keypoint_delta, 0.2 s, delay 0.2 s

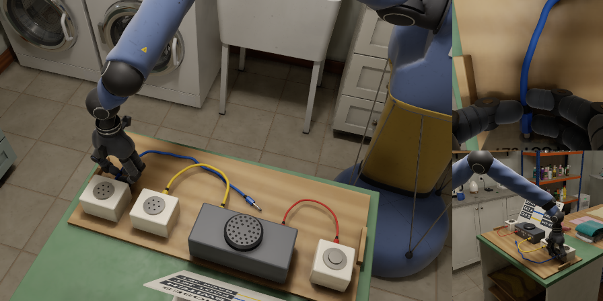R -279 964 705, -2 100 -5, 92 0 -40, 5, tips 0 -16 158, 15 7 161, -15 15 160. Base. Camera 1858, 0 77 64, 100 -1 0

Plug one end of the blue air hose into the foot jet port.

R497500494505499498497499501t500516491i500486491m500486493 B500500499
